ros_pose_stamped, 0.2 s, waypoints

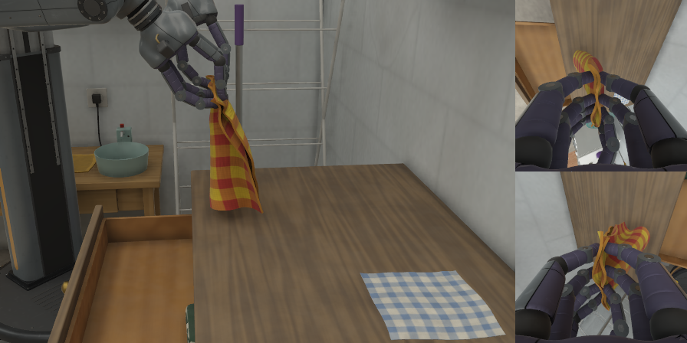R 779 -107 1062, 39 52 -76, -57 -51 -64, 2, tips 22 -7 176, 22 14 176, -22 11 176, -22 -10 176. L 719 -42 1069, 39 13 -91, 64 68 37, 1, tips 22 2 176, 22 -18 176, -22 -17 176, -22 4 177. Camera 1467 -866 1314, -57 73 -38, 79 62 1
right_pose: {position: {x: 0.7787, y: -0.1066, z: 1.0619}, orientation: {x: -0.866, y: 0.360, z: -0.085, w: 0.337}}
right_gripper: {position: 0.0020}
right_thumb: {thumb_x: 0.0216, thumb_y: -0.0073, thumb_z: 0.1761}
right_index: {index_x: 0.0221, index_y: 0.0139, index_z: 0.1760}
right_middle: {middle_x: -0.0221, middle_y: 0.0107, middle_z: 0.1763}
right_ring: {ring_x: -0.0221, ring_y: -0.0101, ring_z: 0.1761}
left_pose: {position: {x: 0.7194, y: -0.0421, z: 1.0692}, orientation: {x: 0.377, y: 0.902, z: 0.140, w: 0.158}}
left_gripper: {position: 0.0009}
left_thumb: {thumb_x: 0.0216, thumb_y: 0.0020, thumb_z: 0.1759}
left_index: {index_x: 0.0221, index_y: -0.0182, index_z: 0.1764}
left_middle: {middle_x: -0.0221, middle_y: -0.0173, middle_z: 0.1763}
left_ring: {ring_x: -0.0221, ring_y: 0.0037, ring_z: 0.1766}

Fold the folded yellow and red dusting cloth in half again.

right_pose: {position: {x: 0.7802, y: -0.1094, z: 1.0636}, orientation: {x: -0.865, y: 0.361, z: -0.084, w: 0.339}}
right_gripper: {position: 0.0000}
right_thumb: {thumb_x: 0.0219, thumb_y: 0.0274, thumb_z: 0.1539}
right_index: {index_x: 0.0221, index_y: -0.0351, index_z: 0.1433}
right_middle: {middle_x: -0.0221, middle_y: -0.0377, middle_z: 0.1421}
right_ring: {ring_x: -0.0221, ring_y: 0.0369, ring_z: 0.1424}
left_pose: {position: {x: 0.7185, y: -0.0412, z: 1.0656}, orientation: {x: 0.378, y: 0.902, z: 0.141, w: 0.152}}
left_gripper: {position: 0.0000}
left_thumb: {thumb_x: 0.0218, thumb_y: -0.0319, thumb_z: 0.1527}
left_index: {index_x: 0.0221, index_y: 0.0306, index_z: 0.1447}
left_middle: {middle_x: -0.0221, middle_y: 0.0330, middle_z: 0.1440}
left_ring: {ring_x: -0.0221, ring_y: -0.0438, ring_z: 0.1393}
